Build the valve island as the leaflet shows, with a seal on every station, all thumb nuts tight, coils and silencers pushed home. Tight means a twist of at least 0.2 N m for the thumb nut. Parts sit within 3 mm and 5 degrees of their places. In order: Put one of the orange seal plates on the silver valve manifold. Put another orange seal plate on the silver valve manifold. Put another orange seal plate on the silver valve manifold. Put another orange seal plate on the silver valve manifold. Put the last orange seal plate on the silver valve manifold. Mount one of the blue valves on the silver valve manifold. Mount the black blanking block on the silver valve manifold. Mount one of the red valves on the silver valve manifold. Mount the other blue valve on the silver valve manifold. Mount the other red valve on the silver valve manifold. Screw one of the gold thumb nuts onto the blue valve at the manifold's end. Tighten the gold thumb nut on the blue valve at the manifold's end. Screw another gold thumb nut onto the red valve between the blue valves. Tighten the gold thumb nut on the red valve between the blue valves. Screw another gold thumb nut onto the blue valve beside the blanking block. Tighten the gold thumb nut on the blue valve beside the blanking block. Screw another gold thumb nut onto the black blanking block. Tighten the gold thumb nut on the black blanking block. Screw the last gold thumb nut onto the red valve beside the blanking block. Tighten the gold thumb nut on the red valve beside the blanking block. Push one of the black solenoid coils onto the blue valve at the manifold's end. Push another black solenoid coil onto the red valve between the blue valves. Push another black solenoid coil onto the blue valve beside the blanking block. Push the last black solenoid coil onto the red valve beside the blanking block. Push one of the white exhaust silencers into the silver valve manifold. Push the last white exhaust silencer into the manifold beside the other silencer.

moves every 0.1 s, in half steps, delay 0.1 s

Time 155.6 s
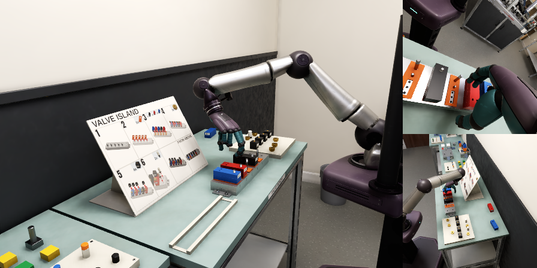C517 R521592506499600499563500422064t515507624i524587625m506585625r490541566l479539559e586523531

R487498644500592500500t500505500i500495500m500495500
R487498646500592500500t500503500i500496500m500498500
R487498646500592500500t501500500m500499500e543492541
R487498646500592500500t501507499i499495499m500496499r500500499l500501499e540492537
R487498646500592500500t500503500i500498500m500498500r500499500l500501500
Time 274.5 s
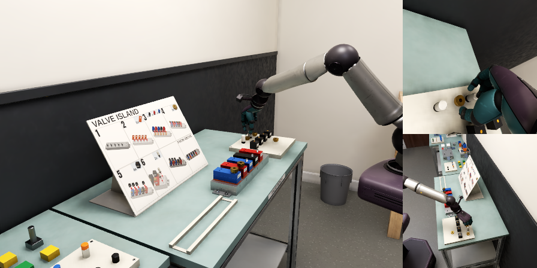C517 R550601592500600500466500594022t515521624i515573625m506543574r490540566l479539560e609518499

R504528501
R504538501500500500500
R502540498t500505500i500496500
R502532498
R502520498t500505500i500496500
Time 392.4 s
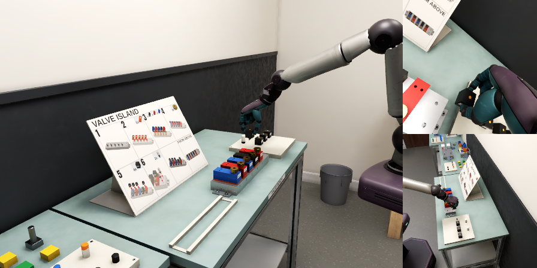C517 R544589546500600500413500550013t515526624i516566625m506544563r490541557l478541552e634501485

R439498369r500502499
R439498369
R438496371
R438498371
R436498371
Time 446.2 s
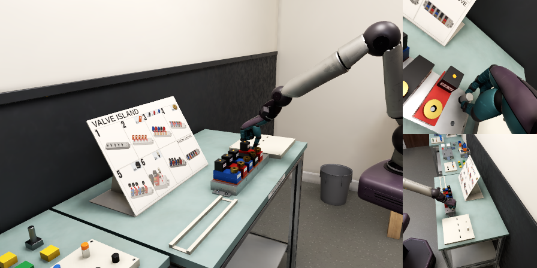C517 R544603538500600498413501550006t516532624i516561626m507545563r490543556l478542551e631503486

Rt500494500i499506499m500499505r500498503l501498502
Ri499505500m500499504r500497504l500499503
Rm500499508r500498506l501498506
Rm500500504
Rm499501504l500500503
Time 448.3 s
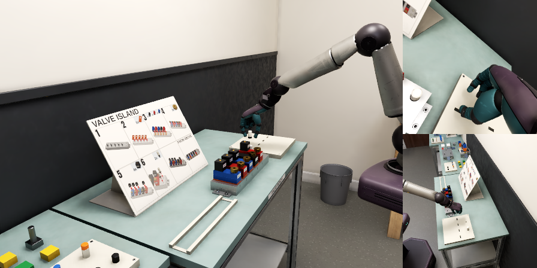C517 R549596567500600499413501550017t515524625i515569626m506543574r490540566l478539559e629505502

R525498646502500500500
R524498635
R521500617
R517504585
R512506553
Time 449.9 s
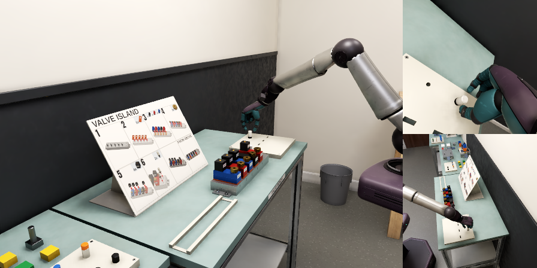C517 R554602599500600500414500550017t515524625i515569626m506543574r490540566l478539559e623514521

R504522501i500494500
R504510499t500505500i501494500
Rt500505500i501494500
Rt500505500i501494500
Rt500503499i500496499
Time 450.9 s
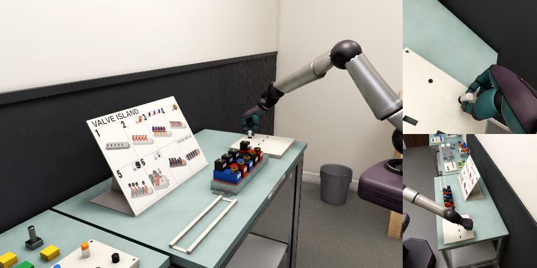C517 R554606599500600500414500551003t515534624i516560625m507544572r490540563l479540557e623515522

Rt501509498i501491498m500500497l500500498
R502496500t501508498i501493498m500500497r500500497l500501498
R502490500i501492498m500500497r500501497l500501498
R502476500m500500497l500501498
R502456498m500500497l500501498
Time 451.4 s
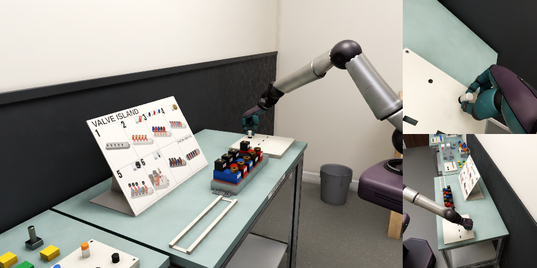C517 R554606599500600500414500551004t515533625i515561626m507544567r490540559l479540554e623515522

R504444493
R504442482m500501499r500501499
R502452460
R505470427
R503484396e525460429
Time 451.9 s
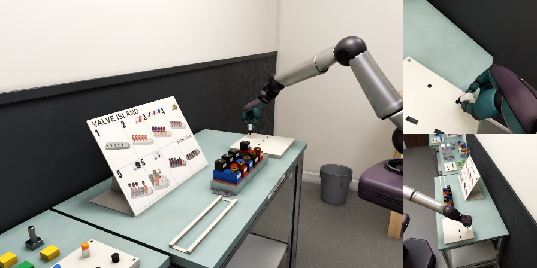C517 R554597597500600500414500551004t515533625i515561626m507545564r490542557l478541552e625512518

R505494373e529458418
R504498360e534460413
R505500354e540462414
R506500352t501510498i501490497r500501500e543466417
R507498353t501511497i502488496m500500499r500501499e545470419
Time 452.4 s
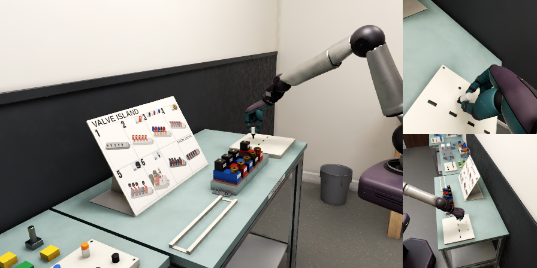C517 R554595573500600501414500551004t515533625i515561626m507545564r490542557l478541552e631504503

R507498353t501513496i502487495l500500499e547474422
R506498352t502514495i503485495e546480424
R505500362t502516494i503485494m500500499
R506500381t502517494i503484494
R506500409
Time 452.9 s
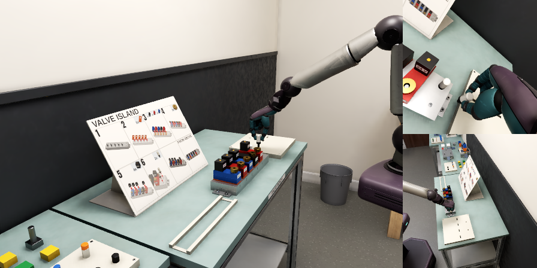C517 R554595544500600501414500551004t515534624i516560626m507545563r490543556l478541551e641499487

R504498442t502515495i502485495r499501499
R502502470t502513496i501487496
R502506488t501508498i500492498
R503510496t501507498
R502510498m500500501r500499501
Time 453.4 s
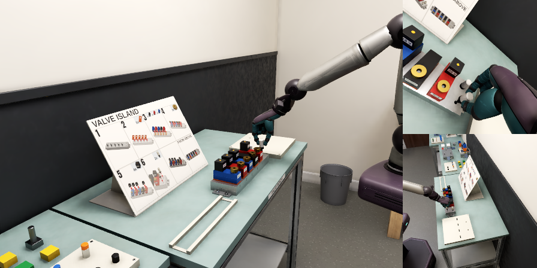C517 R555596532500600500414500551004t515534624i515561626m507545563r490543556l478541551e644498482

Rl501500501
hold
hold
hold
R504500501
R504502501500500502500
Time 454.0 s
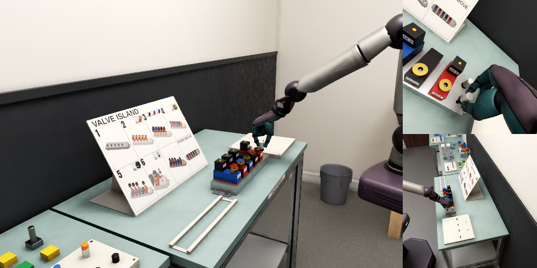C517 R555597532500600500414500551004t515534624i515561626m507545564r490542557l478541552e644498482

R504504499499500504500
R504504499
R504504499501500504500
hold
R504502501
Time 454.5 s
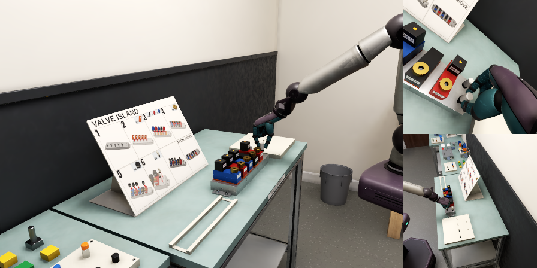C517 R555598532498600500414498551004t515534624i515561626m507545564r490542557l478541552e644498482

R504506501
R502510500
R502514500
R502514498
R502518498t501509498i502490497
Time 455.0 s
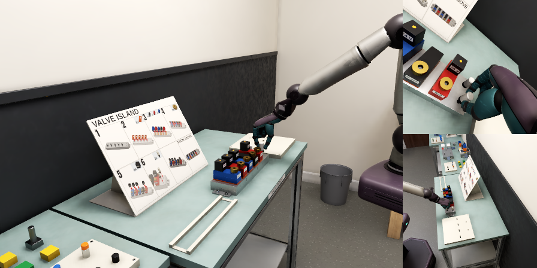C517 R555599532497600501414497551004t515534624i515561626m507545564r490542557l478541552e643498483

R502516498t501510497i502488496
Rt501508498i502490497r500501499l500500499
Rt501510497i502489496m500500499
R502498500t501512496i502487495
hold
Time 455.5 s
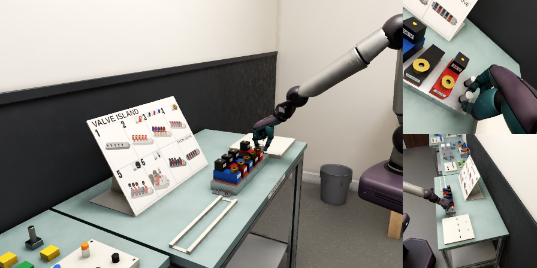C517 R555601532497600501414497551003t515534624i516560625m507545563r490543556l478541551e642498483

Ri502487496
Rt502513496
hold
hold
R504502499t501512497i501488496
R504506499t502513496i502487495
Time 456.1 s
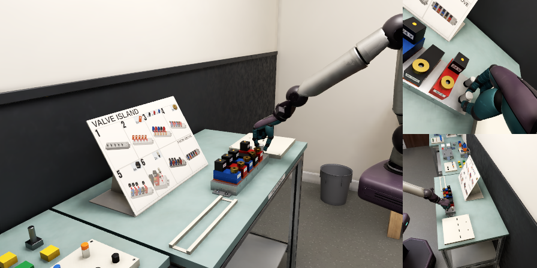C517 R555601532498600501414498551003t515534624i516560625m507545563r490543556l478541551e642498483

R504512499t502514496i502486495
R504518499t502517494i503483493
R505524497t502521492i503480492
R505528497t502524491i504478491
R505526497t504526489i505475489
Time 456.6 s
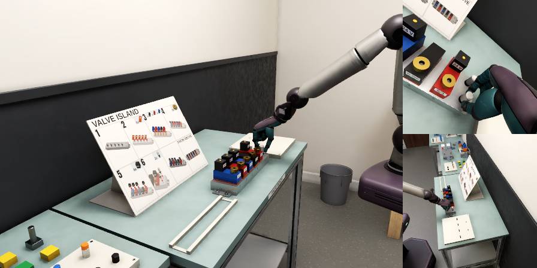C517 R555602532497600501414497551002t515534624i516559625m507545563r490543556l478541551e642498483

R505526497t504528488i505472487
Rt505530487i506471486
Rt504530487
R503518496498500498500
hold
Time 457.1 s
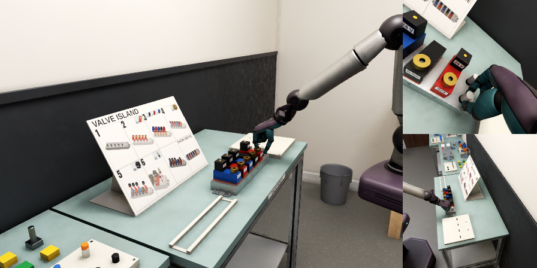C517 R555604533497600501414497551002t515535624i516559625m507545563r490543556l478541551e641499484

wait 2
R503510496
R503506496
R503502496
R503498496t503523491i504478491
Rt501508498i501492498
R501498496t500499500i500501500
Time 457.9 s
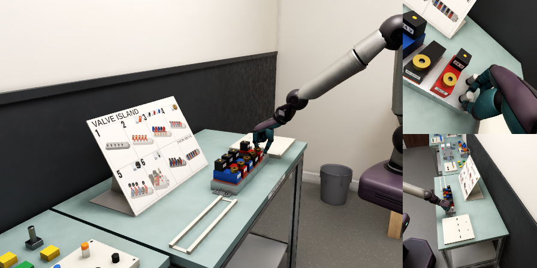C517 R555604533498600500414498551002t515535624i516559625m507545563r490543556l478541551e641499484

Rt500497500i499503500
Rt500495500i500504500
R502498498t501491500i500507500m500499505r500498503l500500503
Rt501493500m500499504r500499503l500499503
Rt501496500i500503500m499499508r500498506l501498506
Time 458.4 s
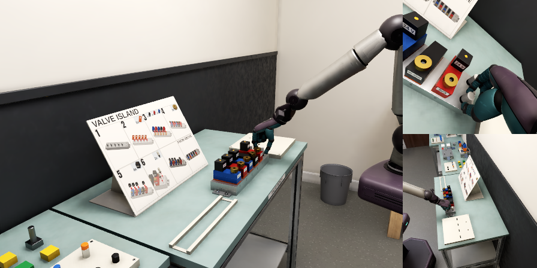C517 R555604532498600500414498551010t514530624i515565626m507544564r490543557l478541551e641499484

Rm499500506l501499504
Rm500500503l500500503
Rm500500502r500500502l500500502
Rm500500502r500500502
R502498500r500500502
R502494500m500500502r500500502l501500501
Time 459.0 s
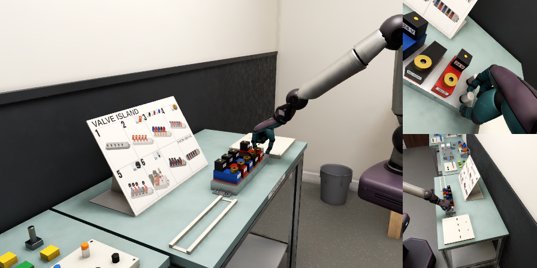C517 R555604532498600500414498551015t515525624i515568626m506543572r490541564l478540558e641499484

R502488500
R502468500
R504446501t500494500i500506500
R508424502t500482500i500518500
R520410502t500480500i500520500
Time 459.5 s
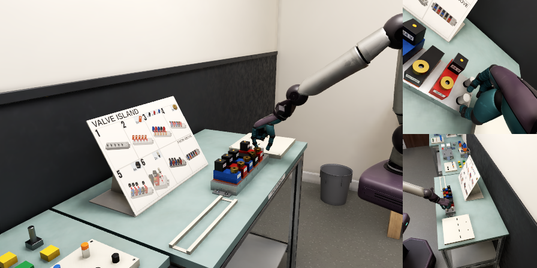C517 R555598532498600500414498551019t515523624i516571626m506543574r490541565l479540559e643498483

R544404507
R569406512
R591426516
R597446516t500499500
R581470514
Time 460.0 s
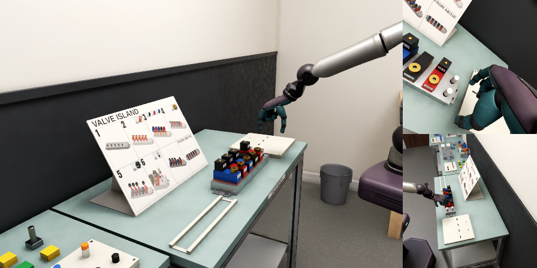C517 R566581534497600500414498551046t515505624i515589626m506543574r490541565l479540559e662494485

R555484509
hold
hold
R506500501
hold
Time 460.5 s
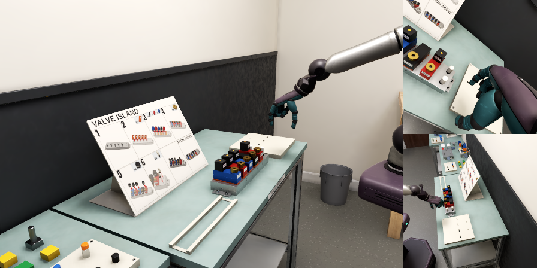C517 R574579535498600500414498551047t515504624i515589626m506543574r490541565l479540559e676494490

hold
hold
hold
hold
hold
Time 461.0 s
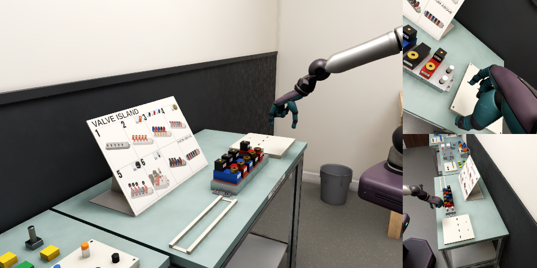C517 R575579536498600500414498551047t515504624i515589626m506543574r490541565l479540559e676494490

hold
hold
hold
hold
hold
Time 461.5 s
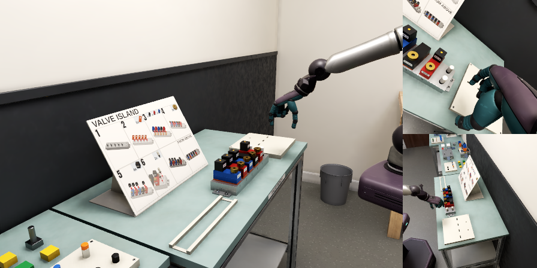C517 R575579536498600500414498551047t515504624i515589626m506543574r490541565l479540559e676494490

done
